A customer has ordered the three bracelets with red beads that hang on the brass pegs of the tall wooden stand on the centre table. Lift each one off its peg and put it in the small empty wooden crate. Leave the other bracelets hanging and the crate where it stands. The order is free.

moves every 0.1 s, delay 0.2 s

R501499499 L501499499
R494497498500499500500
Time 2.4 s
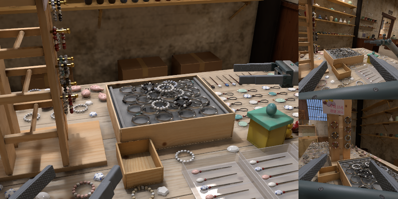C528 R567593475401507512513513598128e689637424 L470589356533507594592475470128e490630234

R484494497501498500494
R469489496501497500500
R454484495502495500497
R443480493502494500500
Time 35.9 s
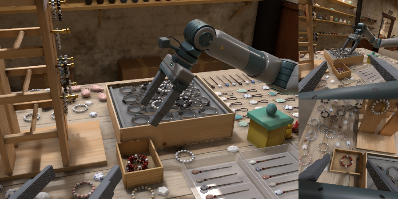C528 R497614446447584486475500597110e607595473 L470589356533507594592475470128e490630234

hold
hold
hold
hold
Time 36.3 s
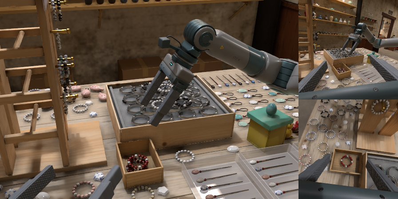C528 R497614446447584486475500597110e607595473 L470589356533507594592475470128e490630234

done
